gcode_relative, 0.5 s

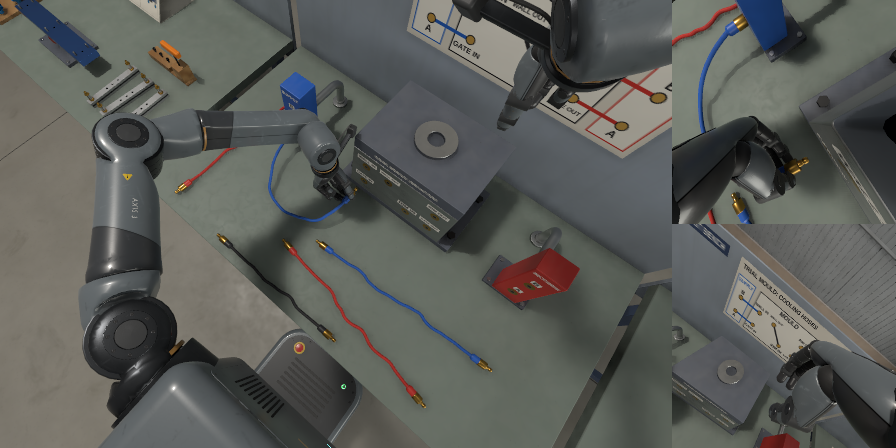R 592 5 552, 0 0 -100, 100 0 0, 30, tips 17 24 124, 26 70 125, 6 70 125, -13 40 67. L 565 220 65, 8 -70 -71, 5 -71 71, 12, tips 16 -33 123, 25 -61 125, 6 -61 124, -13 -42 56. Base. Camera 250 6 871, 27 21 -94, 63 -78 0

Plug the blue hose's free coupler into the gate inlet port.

T1 G91 G1 X0.0 Y0.0 Z0.0 A0.0 B0.0 C0.0 S30.2
T2 G91 G1 X6.5 Y-0.7 Z0.0 A0.0 B0.0 C0.0 S0.2
